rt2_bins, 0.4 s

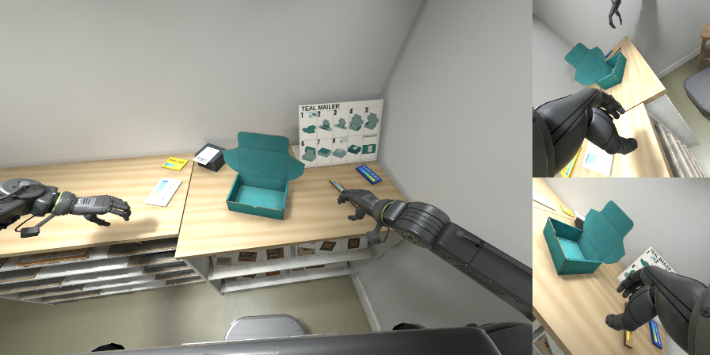R 409 -269 1040, 25 8 -97, 92 29 26, 39, tips 13 13 104, 18 66 106, 3 65 106, -11 66 102, -23 68 92. L 431 453 1002, 3 -8 -100, -31 95 -8, 44, tips 12 -11 104, 17 -68 105, 3 -67 105, -11 -68 102, -23 -70 92. Base. Head -3 48. Camera 130 -11 1511, 67 -3 -74, -5 -100 0

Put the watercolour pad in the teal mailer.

0 128 130 129 127 128 128 129 128 128 128 128 128 128 128 128 128 128 128 128 128 128 128 128 130 127 128 128 128 118 128 128 128 128 128 128 128 128 128 128 128 128 128 128 128 134 190 101 128 128
